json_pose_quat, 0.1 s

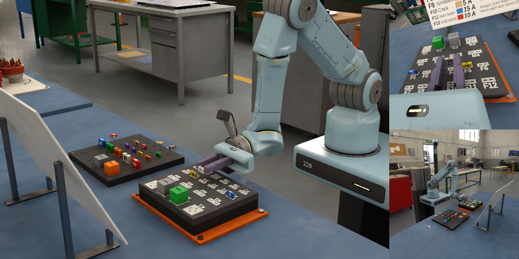R 592 -7 80, 100 1 -8, 1 -100 0, 18. Base. Camera 1204 792 537, -56 -75 -35, -80 60 -2
{"arm": {"position": [0.592, -0.007, 0.080], "rotation": [0.002, -0.734, -0.003, -0.679], "gripper": 0.018}, "base": [0.000, 0.000, 0.000]}

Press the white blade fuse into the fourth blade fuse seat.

{"arm": {"position": [0.592, -0.006, 0.076], "rotation": [0.002, -0.733, -0.002, -0.680], "gripper": 0.000}}
